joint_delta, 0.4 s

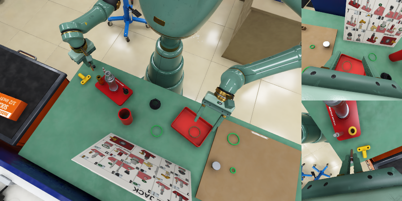R joints 22 6 -12 89 137 140 -128, 441 -209 127, 0 0 -100, 100 -5 0, 11. L joints 33 83 -79 121 6 -49 -70, 391 407 179, 74 7 -67, 9 -100 0, 67. Torso joints 548. Base. Camera 660 321 853, -30 -21 -93, -58 81 1

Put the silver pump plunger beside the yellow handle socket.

R472468541461516401521495
